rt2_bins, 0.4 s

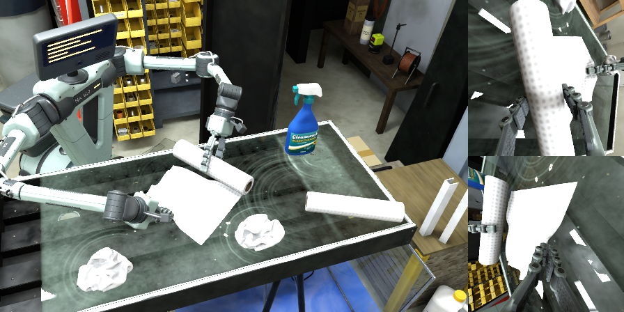R 614 -271 930, 11 65 -75, -9 -75 -66, 1. L 632 -45 945, 6 -62 -78, -10 -78 61, 62. Camera 1117 -935 1903, -31 68 -67, 89 45 4

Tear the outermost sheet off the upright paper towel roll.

0 125 103 128 115 133 130 255 128 128 128 128 128 128 135
